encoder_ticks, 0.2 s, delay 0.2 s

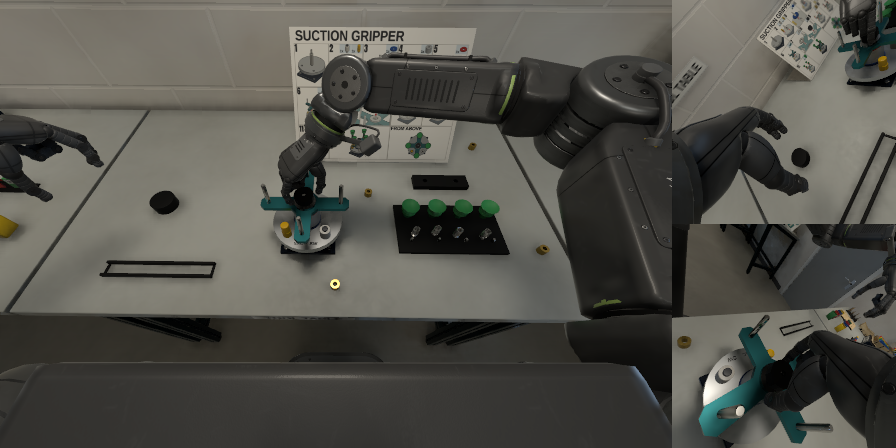R joints 97 21 -96 96 123 -60 -50, 420 60 131, 1 -1 -100, -45 89 -1, 28, tips 12 11 104, 13 67 106, 6 37 58, -8 34 52, -18 33 47. L joints 125 103 -99 121 100 -79 -4, 381 400 222, 0 0 -100, -91 42 0, 64, tips 12 -1 105, 20 -78 105, 5 -78 105, -9 -34 56, -18 -33 50. Torso joints 687. Base. Head 0 57. Camera 123 2 493, 54 0 -84, 0 -100 0
3149,2286,955,3142,3444,1366,1476,28,12,11,104,13,67,106,6,37,58,-8,34,52,-18,33,47,3471,3215,923,3425,3183,1154,2003,64,12,-1,105,20,-78,105,5,-78,105,-9,-34,56,-18,-33,50,687,0,0,2048,2049,2699

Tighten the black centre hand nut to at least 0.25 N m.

3122,2264,984,3095,3476,1293,1370,28,12,11,104,13,67,106,6,37,61,-8,34,55,-18,33,49,3471,3215,923,3425,3184,1154,2004,65,12,-1,105,19,-78,105,5,-78,105,-9,-34,56,-18,-33,50,687,0,0,2048,2048,2699
